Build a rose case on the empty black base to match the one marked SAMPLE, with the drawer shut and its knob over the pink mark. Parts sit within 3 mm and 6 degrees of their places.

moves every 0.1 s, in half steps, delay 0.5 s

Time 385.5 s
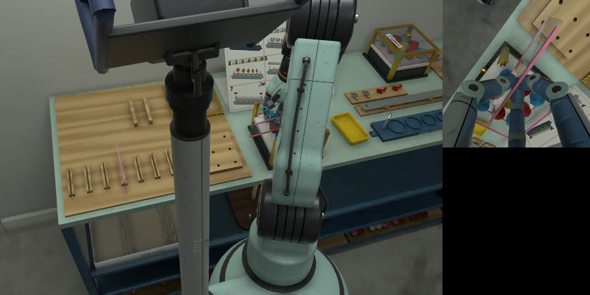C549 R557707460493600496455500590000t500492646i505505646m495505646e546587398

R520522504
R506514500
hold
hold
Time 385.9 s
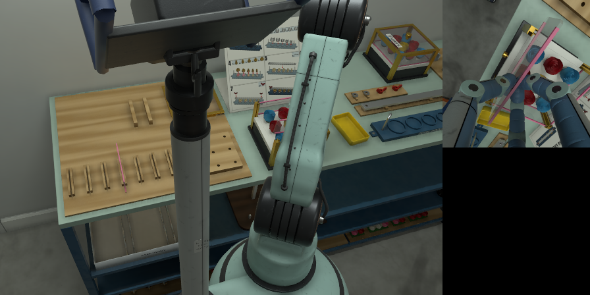C549 R575707462493600496468501595000t500492646i505505646m495505646e552589402

hold
R499502501500504497500
R499506501502506496500
R499506499
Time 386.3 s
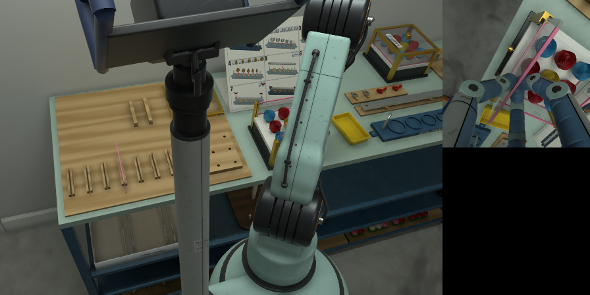C549 R579711463494600496468501595000t500492646i505505646m495505646e555591406

R500504497499500499500
R500502500499500499500
hold
hold
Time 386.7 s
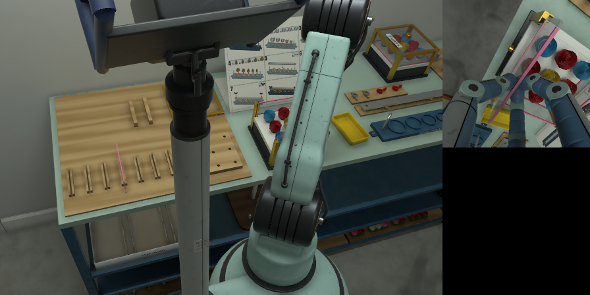C549 R579712463495600497470501595000t500492646i505505646m495505646e555591406

hold
hold
R501504499
R501506499
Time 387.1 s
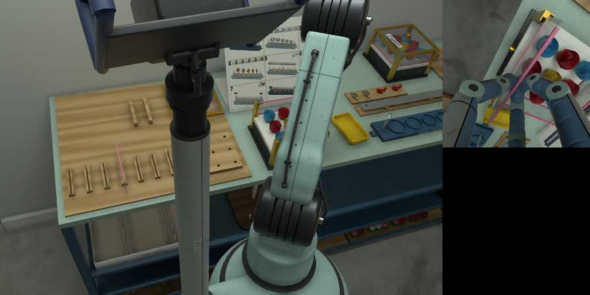C549 R579712463496600497471502596000t500492646i505505646m495505646e555591406

R500510500
R501508501
R504504502
hold
R504500502
hold
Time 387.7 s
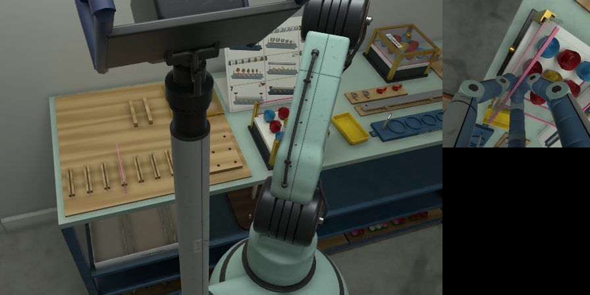C549 R579713462496600497471502596000t500492646i505505646m495505646e555591406

R500502500500500497500
R500504500502500496500
R500504500
R500506500
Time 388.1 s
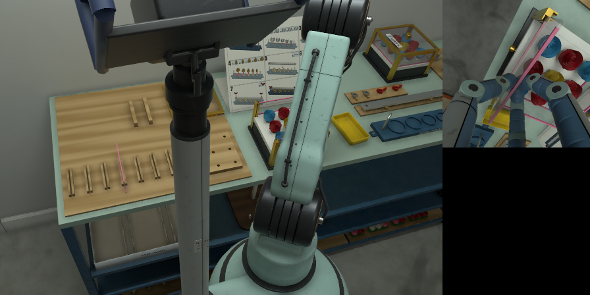C549 R580714463496600497471502596000t500492646i505505646m495505646e555592407

R499508501
R499508501
hold
hold
